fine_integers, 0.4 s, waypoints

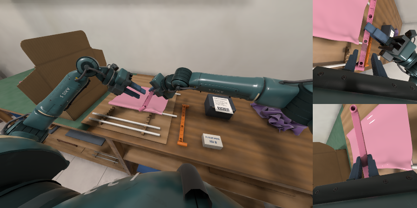R 532 154 120, 42 64 -64, 0 -71 -71, 15. L 455 189 153, 34 -68 -66, -3 -70 71, 35. Base. Head 15 42. Camera 110 22 430, 72 19 -67, 26 -97 0
53241,15419,12021,-23106,2146,-5105,1497,45452,18947,15345,23178,1292,4163,3487,0,0,0,2620,7321

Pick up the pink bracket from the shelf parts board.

52879,14359,11723,-23613,2044,-5188,0,43346,20148,14949,22472,-2993,5533,2439,-68,18,0,2622,7307
